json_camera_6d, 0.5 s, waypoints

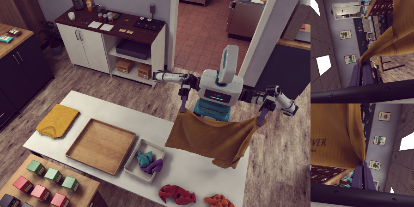R 175 51 1389, -20 87 -45, -4 -47 -88, 3. L 587 119 1218, -51 78 -37, 12 49 86, 3. Base. Camera 1721, -1 -64 -77
{"right": {"position": [0.175, 0.051, 1.389], "rotation": [0.980, 0.154, -0.130, -0.043, -0.468, -0.883], "gripper": 0.003}, "left": {"position": [0.587, 0.119, 1.218], "rotation": [-0.852, -0.397, 0.342, 0.119, 0.489, 0.864], "gripper": 0.003}, "base": [0.000, 0.000, 0.000]}

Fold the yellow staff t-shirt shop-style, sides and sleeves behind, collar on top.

{"right": {"position": [0.156, 0.089, 1.393], "rotation": [0.962, 0.207, -0.181, -0.096, -0.363, -0.927], "gripper": 0.000}, "left": {"position": [0.567, 0.141, 1.204], "rotation": [-0.891, -0.349, 0.291, 0.151, 0.376, 0.914], "gripper": 0.000}, "base": [0.000, 0.000, 0.000]}
